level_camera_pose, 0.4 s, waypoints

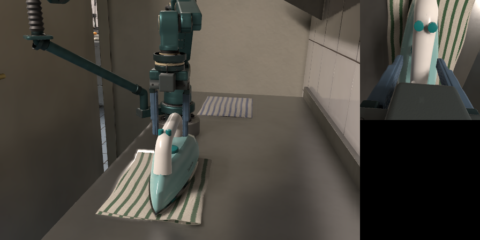R -20 253 699, 0 100 2, -99 0 15, 56. Camera 379, 0 31 95, 100 0 0
R495563425500600502401500515056

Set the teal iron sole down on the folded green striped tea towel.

R495544424501600502401500515056
